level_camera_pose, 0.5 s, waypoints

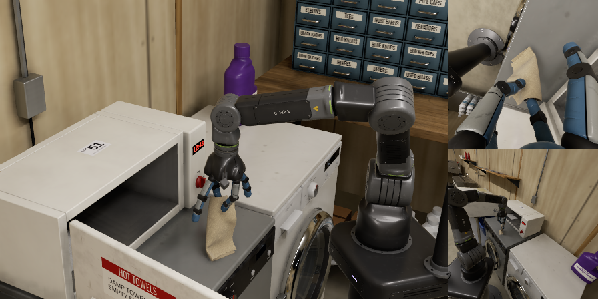R 13 855 1414, -3 100 2, -69 -4 72, 0, tips 0 -5 148, 90 0 145, -4 8 151, -90 0 145. Camera 1845, 1 44 90, 100 -2 0
R503714604497600502431496572000t500500500i500500500m500500500r500500500

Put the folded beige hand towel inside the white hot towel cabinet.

R487734612485598508426483565000t500520488m504466478
